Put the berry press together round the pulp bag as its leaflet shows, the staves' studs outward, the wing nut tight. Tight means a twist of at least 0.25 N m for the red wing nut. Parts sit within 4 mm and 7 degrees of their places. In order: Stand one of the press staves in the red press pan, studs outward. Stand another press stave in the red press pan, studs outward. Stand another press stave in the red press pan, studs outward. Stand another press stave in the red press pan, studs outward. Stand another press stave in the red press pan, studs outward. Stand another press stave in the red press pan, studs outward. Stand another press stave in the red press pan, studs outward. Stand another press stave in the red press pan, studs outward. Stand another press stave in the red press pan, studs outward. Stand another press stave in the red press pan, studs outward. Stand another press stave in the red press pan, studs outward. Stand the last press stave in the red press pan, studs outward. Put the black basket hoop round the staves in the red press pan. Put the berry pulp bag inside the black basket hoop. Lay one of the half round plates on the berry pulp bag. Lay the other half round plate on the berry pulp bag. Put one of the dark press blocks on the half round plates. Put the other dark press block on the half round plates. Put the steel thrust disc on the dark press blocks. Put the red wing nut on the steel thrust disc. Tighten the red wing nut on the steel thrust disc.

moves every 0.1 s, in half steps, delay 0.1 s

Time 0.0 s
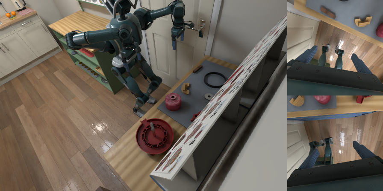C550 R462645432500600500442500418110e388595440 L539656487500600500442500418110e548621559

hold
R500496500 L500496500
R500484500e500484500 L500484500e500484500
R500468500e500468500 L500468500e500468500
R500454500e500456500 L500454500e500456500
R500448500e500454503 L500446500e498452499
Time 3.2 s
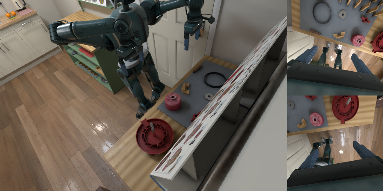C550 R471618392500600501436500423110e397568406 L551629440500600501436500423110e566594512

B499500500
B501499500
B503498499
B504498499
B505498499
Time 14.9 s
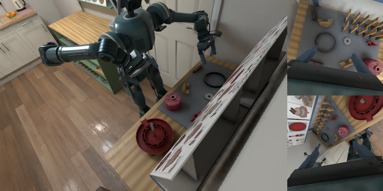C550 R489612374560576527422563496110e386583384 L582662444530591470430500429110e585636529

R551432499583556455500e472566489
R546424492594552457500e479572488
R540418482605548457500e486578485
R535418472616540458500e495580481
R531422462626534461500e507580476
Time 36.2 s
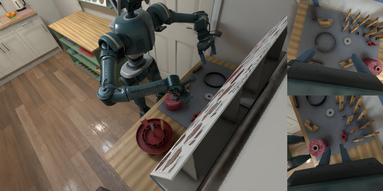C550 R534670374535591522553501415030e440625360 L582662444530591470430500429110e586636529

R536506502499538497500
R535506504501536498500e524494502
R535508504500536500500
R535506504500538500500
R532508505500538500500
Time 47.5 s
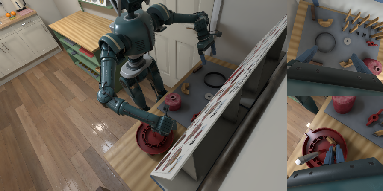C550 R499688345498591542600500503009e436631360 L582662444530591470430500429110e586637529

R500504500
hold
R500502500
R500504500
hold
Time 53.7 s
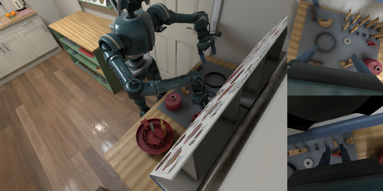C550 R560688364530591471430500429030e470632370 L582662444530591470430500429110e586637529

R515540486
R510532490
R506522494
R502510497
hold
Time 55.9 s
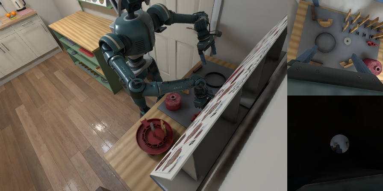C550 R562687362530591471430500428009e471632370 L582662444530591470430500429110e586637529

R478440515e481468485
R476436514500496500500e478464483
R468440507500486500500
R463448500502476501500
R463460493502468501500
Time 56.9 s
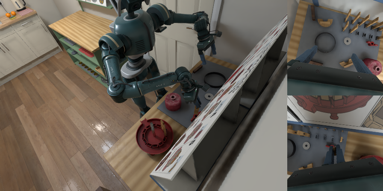C550 R546668361540590484464500407009e451624361 L582662444530591470430500429110e586637529

R468496479502462501500
R468496479500462500500
R468494479500464500500e464494495
R467494481500464500500
R468494479500462500500
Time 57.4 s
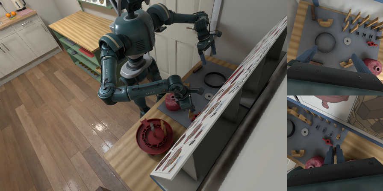C550 R537667355542591500500500400009e439623359 L582662444530591470430500429110e586637529

R468496479500462500500
R468494479500462500500
R467494481499462502500
R467494481500462500500
R464494482500464500500
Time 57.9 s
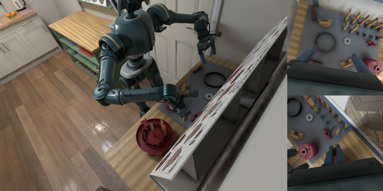C550 R528665350540591514534500406009e434624359 L582662444530591470430500429110e586637529

R462494478500464500500
R463494476499462502500
R463498476499462502500
R462500478500462500500
R457504478500464500500e493494500
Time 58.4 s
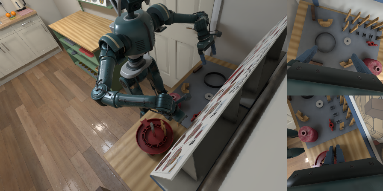C550 R518664344532591527563500423009e432624359 L582662444530591470430500429110e586637529

R453510478500464500500
R448520477500464500500
R445530480500466500500
R444538482500472500500
R445544483499478502500
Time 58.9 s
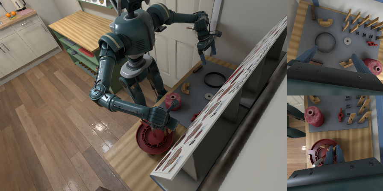C550 R505670338523590536584500445009e429625359 L582662444530591470430500429110e586637529

R460546486499484502500
R474544490500490500500
R487538495
R494530499
R500524500
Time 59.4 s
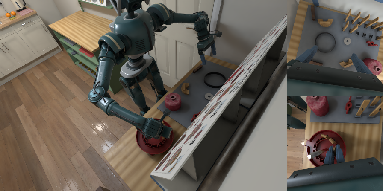C550 R498681336520591537588500452009e426629360 L582662444530591470430500429110e586636529

R500520500
hold
R500504500
R502500501500498500500
hold
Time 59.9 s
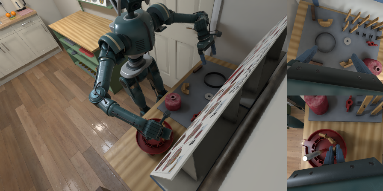C550 R498683336520591537588500452009e427630360 L582662444530591470430500429110e586636529

hold
hold
R500502500
R500504500
R500508500
R499508502
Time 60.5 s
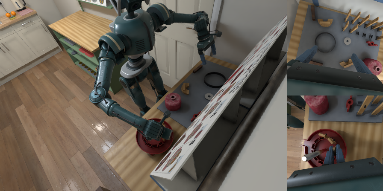C550 R498684336520591537588500453009e427630360 L582662444530591470430500429110e586636529

R499510502
R500510500
R500510500
R500508500
R500508500
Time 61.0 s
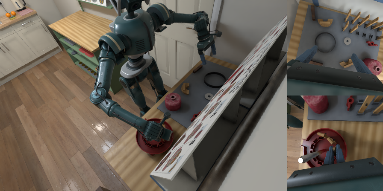C550 R498687336520591537588500453009e427631360 L582662444530591470430500429110e586636529

R500508500
R500508500
R500506500
R500504500
R500504500
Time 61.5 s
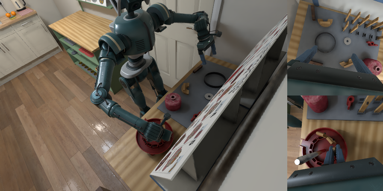C550 R498689336520591537588500453009e427632361 L582662444530591470430500429110e586636529

R500504500
hold
R500502500
hold
R500504500
hold
R500500500
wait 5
R500500500500500500515
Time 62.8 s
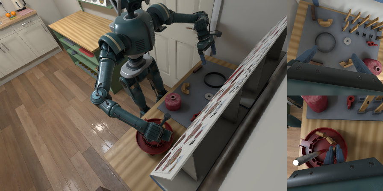C550 R498689336520591537588500453009e427632361 L582662444530591470430500429110e586636529

R500500500500500500510
hold
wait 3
R500494500
R501486498
R500474500
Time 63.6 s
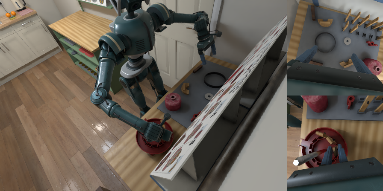C550 R498688336520591537588500453019e427632361 L582662444530591470430500429110e586636529

R502466501
R502460504500504500500
R504458505500508500503
R510464506500514500500
R518472508500520500504
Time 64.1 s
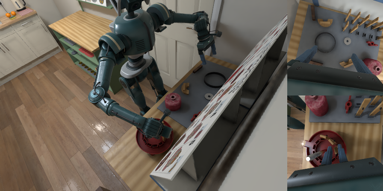C550 R499679337521591536586500449022e425629360 L582662444530591470430500429110e586636529

R525474512500528500500
R530474515500532500500
R532474516500534500500
R532478516500536500503
R532484516500536500500
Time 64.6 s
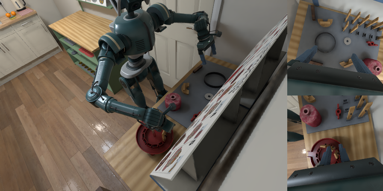C550 R506672341530591529570500428029e424627360 L582662444530591470430500429110e586636529

R534490517501536498500e496492500
R535496515501536498500
R534498513500538500500
R536500514500536500500
R537502512500536500504
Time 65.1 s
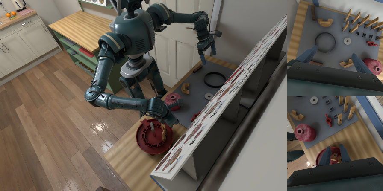C550 R515670344538591518542500409029e424626360 L582662444530591470430500429110e586636529

R535506511500536500500
R535506511500536500500
R534508513500536500497
R535508511500538500500
R533508510500538500500
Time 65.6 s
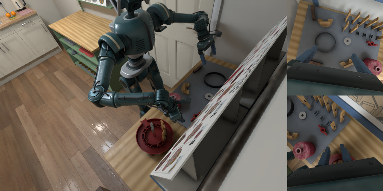C550 R524672348541591504510500401030e429627360 L582662444530591470430500429110e586636529

R535508511501536498500
R532508512500536500500e531498499
R531508513500536500500e531496499
R531506513500536500500
R531508513500536500500
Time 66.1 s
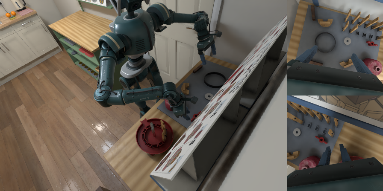C550 R533674351541591490477500403030e437627360 L582662444530591470430500429110e586637529

R530510512500538500500
R531510513500538500500
R531512511500536500500
R532514509500534500500
R531524506500532500500
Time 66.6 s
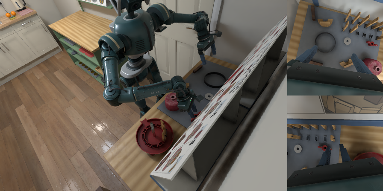C550 R541676354535591478446500416030e448629361 L582662444530591470430500429110e586637529

R533532503500530500500
R532542497500522500500
R527546493498514499500
R520548489
R515546486500502500500e516514509
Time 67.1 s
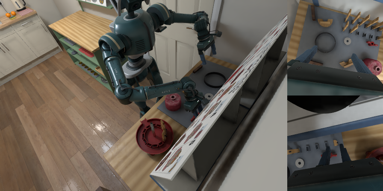C550 R549687354530591471430500428030e458634365 L582662444530591470430500429110e586637529

R513542485e514510508
R512538486
R509530492
R506518494
R504506498
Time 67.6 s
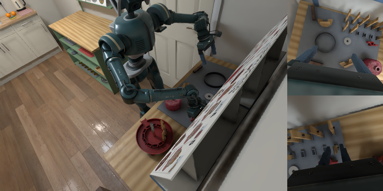C550 R552696350530591471430500429030e462637367 L582662444530591470430500429110e586637529

R500502500
hold
hold
R500500500500500500471
hold
hold
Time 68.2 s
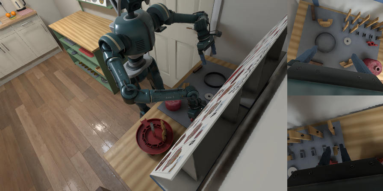C550 R553697350530591471430500429024e462637367 L582662444530591470430500429110e586637529

hold
hold
hold
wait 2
R500494500
R500488500
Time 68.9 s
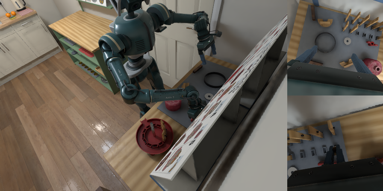C550 R553697350530591471430500429009e462637367 L582662444530591470430500429110e586637529

R500482500
R500480500
R498474503
R493468508
R487456511
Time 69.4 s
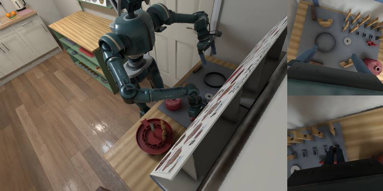C550 R552691351530591471430500429009e461635366 L582662444530591470430500429110e586637529

R482448515
R478440518500498500500
R477440517500496500500e476470486
R467438509500488500500e463468484
R457438498502480501500e448470482
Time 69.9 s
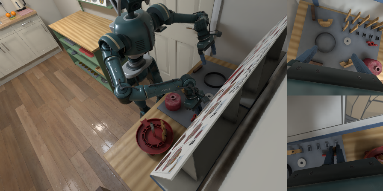C550 R547677355531590471432500427009e454628363 L582662444530591470430500429110e586637529

R452448484502472501500
R452464475500466500500
R452474470500462500500
R453480469500462500500
R454482467500464500500
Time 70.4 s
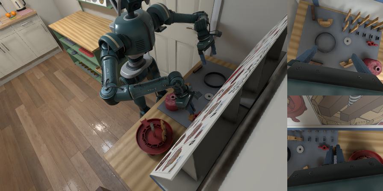C550 R534666349538591481455500411009e438624359 L582662444530591470430500429110e586637529

R453484466500464500500
R453484466500462500500
R453484466500462500500
R453484466500464500500
R450486467499464502500
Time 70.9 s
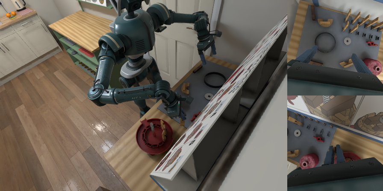C550 R522661341542591495487500401009e425623359 L582662444530591470430500429110e586637529

R450486467499462502500
R450484467500462500500
R449486468500462500500
R450494471500464500500e486490501
R450506474499464502500
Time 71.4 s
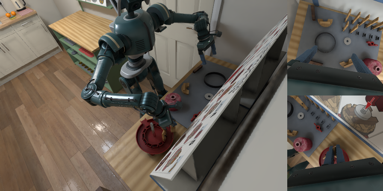C550 R508658332541591509521500402009e420622360 L582662444530591470430500429110e586636529

R450518478499464502500
R453540489500468500500
R457558498500474500500
R464566502500482500500
R474564506500486500500
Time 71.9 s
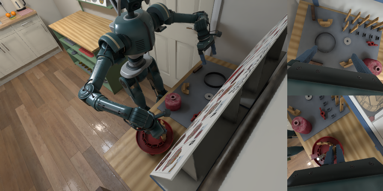C550 R496667328537591520547500412009e415625361 L582662444530591470430500429110e586636529

R484558504500492500500
R489548503499496502500
R495538501499498502500
R497530501
R500524500
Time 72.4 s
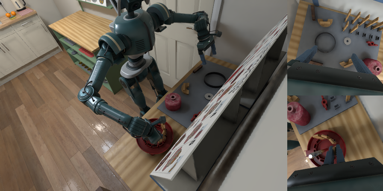C550 R493680329535591522552500415009e413628362 L582662444530591470430500429110e586636529

R500518500
R500510500
hold
hold
hold
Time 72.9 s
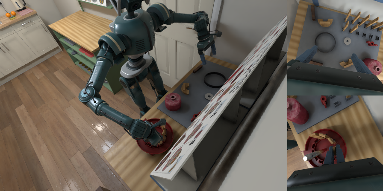C550 R493683329535591522552500415009e413629362 L582662444530591470430500429110e586636529

R501500498
R501504498
R502506501
R502510501
R500510500
R500510500
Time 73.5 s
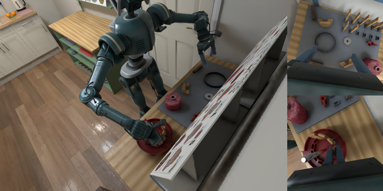C550 R493685329535591522552500415009e414630362 L582662444530591470430500429110e586636529

R499508502
R499510502
R500510500
R501510498
R502508501
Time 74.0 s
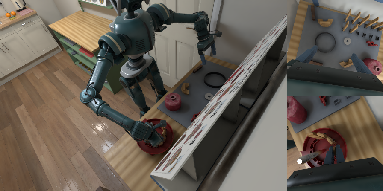C550 R493688329535591522552500415009e414631363 L582662444530591470430500429110e586636529

R500506500
R500506500
hold
R500504500
hold
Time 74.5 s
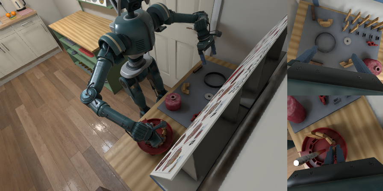C550 R493689329535591522552500415009e414631363 L582662444530591470430500429110e586636529

R500504500
hold
R500500500
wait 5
R500500500500500500514
R499500502501500498510
hold
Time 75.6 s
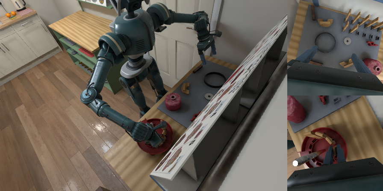C550 R493689329535591522552500415017e414631363 L582662444530591470430500429110e586636529

R500500500
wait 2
R500498500
R500492500
R500486500
R500474500
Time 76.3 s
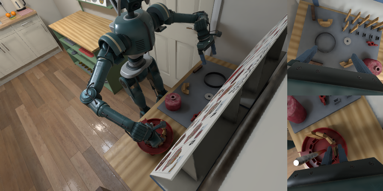C550 R493688330536591522552500415019e414631363 L582662444530591470430500429110e586636529

R500464500
R502456501500502500500
R506454506501506498503
R515458511503514495500
R523464516505522491505
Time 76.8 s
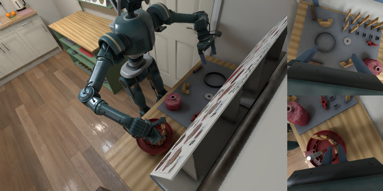C550 R494678330537590521550500413022e412628363 L582662444530591470430500429110e586636529

R530466520506528490500
R531464522504532489503
R535466523505534487500
R540472523503534486500
R545482521502534488500
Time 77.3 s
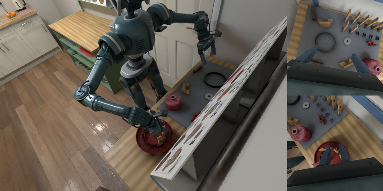C550 R502669336551585513524500403028e408627364 L582662444530591470430500429110e586636529

R548488521502534488500
R553494521501534487500
R554502522501536487505
R557510521500536488500e522504494
R560514520500536488500
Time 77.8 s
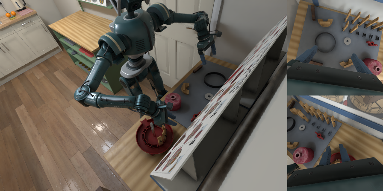C550 R516667341562578495492500400033e410628363 L582662444530591470430500429110e586636529

R562516520498536487497
R561520521498536487500
R561518521495536488500
R561516519495536488500
R559518518494536490500
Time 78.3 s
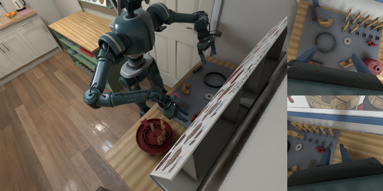C550 R530672346565572475464500407030e420633362 L582662444530591471430500429110e586636529

R557520517494536490500
R561522514494534490500
R562526508494532490500
R559532497495526493500
R553536489494520494500e565524519
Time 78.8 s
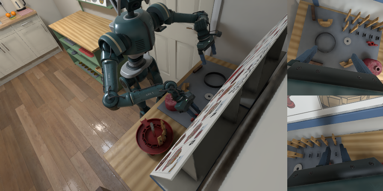C550 R548678350559564451436501424030e443646366 L582662444530591470430500429110e586636529

R546536480
R539534476498504499500
R531532470
R529532470
R527530469
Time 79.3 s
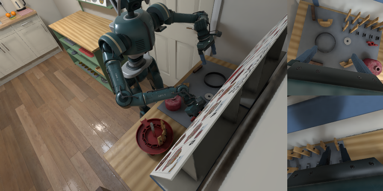C550 R559687344556562445430500429030e454649369 L582662444530591470430500429110e586636529

R528530472
R525528473
R524526479
R517520482
R511512488
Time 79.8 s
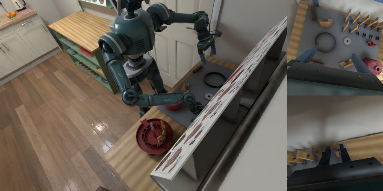C550 R566695337556562445430500428030e461651373 L582662444530591470430500429110e586636529

R506504494
hold
R500500500
hold
R500500500500500500470
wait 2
